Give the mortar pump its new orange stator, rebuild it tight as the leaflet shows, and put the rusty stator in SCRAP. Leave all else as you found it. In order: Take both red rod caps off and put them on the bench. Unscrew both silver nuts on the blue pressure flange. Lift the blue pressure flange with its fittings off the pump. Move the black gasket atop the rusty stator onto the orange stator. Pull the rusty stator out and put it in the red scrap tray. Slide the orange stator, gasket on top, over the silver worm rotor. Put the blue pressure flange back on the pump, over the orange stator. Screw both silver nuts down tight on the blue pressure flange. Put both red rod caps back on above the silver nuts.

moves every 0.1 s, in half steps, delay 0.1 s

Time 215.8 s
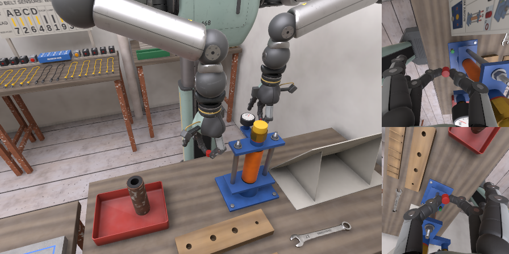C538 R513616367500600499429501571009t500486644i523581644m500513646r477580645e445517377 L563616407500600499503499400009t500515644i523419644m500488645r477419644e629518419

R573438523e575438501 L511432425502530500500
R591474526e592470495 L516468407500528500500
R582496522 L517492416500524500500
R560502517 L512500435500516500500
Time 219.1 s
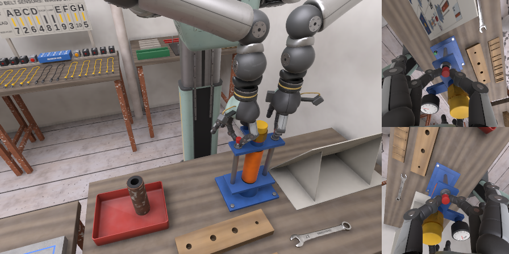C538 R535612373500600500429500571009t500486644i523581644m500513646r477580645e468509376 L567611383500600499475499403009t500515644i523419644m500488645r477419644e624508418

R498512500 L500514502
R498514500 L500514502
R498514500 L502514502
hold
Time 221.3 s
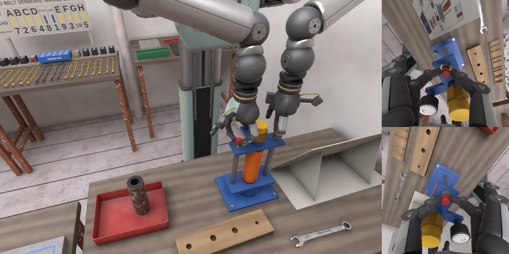C538 R535613373500600500427500568018t500481644i523581644m500517646r477580645e468509376 L567612382500600500477500403018t500520644i523418644m500484645r477418644e624509418

Rt500487500i500515490m500513500r500517489 L500496502t500514501i500487491m500486501r500487491
R499488504t500487501i500512491m500512501r500512491 L500486502t500513501i500488491m500488501r500488491
R499472504t500488501i500508493m500512501r500508494 L499472504t500513500i500491493m500488500r500491493
R493450503t500488500i500506495m500512500 L503452507t500513500m500488500r500493495
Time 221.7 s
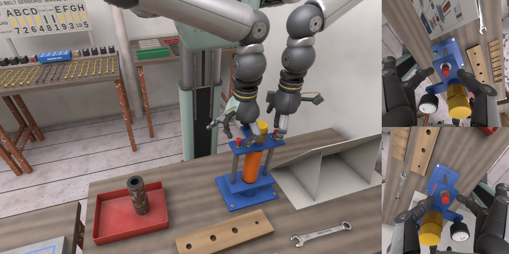C538 R535611373500600500427500568047t500467645i523598633m500532646r477599633e468509376 L567610382500600500477500403049t500535645i523402633m500468647r477402633e624508418

R485432506t500490500m500510500 L510434514t500509500i500497497e511458522
R458424512500502500500m500506500r500501499e455448518 L529424533t500505500
R432424520r500501499e433430530 L547422550500502500500i500499499r500499499e546442559
R420430522500502500500e420440535 L558430559500504500500i500496497r500498498e550442572
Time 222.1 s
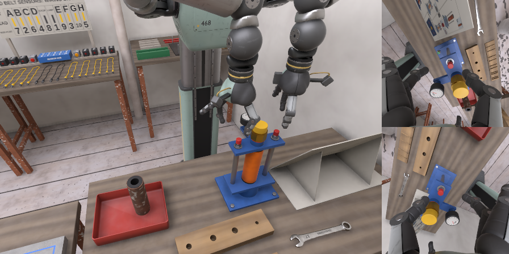C538 R527595375500600500427501569068t500457645i523603629m500542647r477602630e457496381 L573594388500600499477499403069t500544645i523401632m500458646r477399631e631496427

R420440522500504500500e418462532 L558440559e550456572
R433454516e433476528 L548454548i500498498
R454470509e458478524 L533470533502502500500
R477486505502500502500 L518486515r500497497
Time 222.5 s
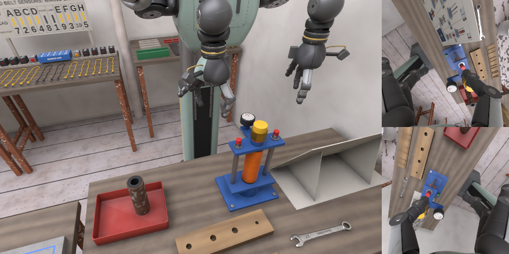C538 R512585379501600499429501570069t500456645i523603629m500543647r477602629e442489387 L584584399499600499475499403069t500545645i523397629m500458646r477399631e641490441

hold
hold
R500498502
hold
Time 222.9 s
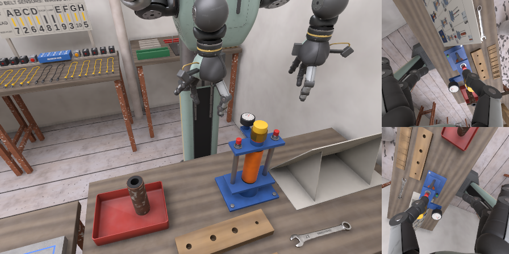C538 R512584378500600500429500570069t500456645i523603629m500543647r477602629e442488388 L585583399499600500475500403069t500545645i523397629m500458646r477399631e641490442

hold
R497498504 L497496506
R497498504
hold
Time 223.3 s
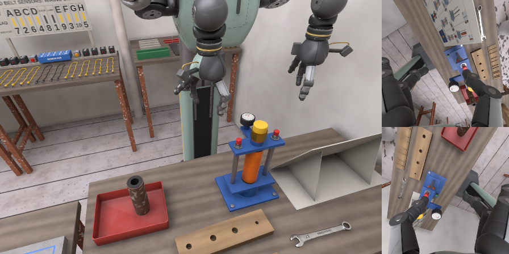C538 R511584379500600500429500570069t500456645i523603629m500543647r477602629e442488388 L584583399499600500475500403069t500545645i523397629m500458646r477399631e641489442

hold
hold
hold
hold
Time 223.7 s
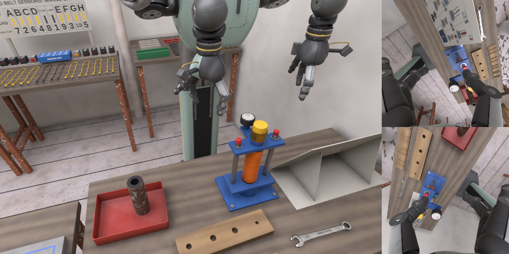C538 R511584379500600500429500570069t500456645i523603629m500543647r477602629e441488388 L584583399499600500475500403069t500545645i523397629m500458646r477399631e641489442

hold
hold
hold
hold
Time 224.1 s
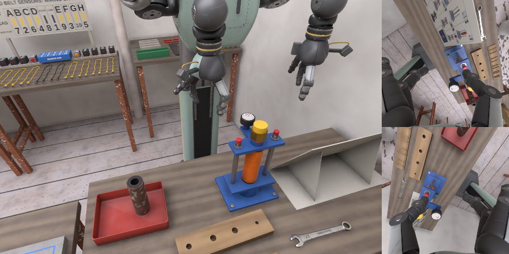C538 R511584379500600500429500570069t500456645i523603629m500543647r477602629e441488388 L584583399499600500475500403069t500545645i523397629m500458646r477399631e641489442

done
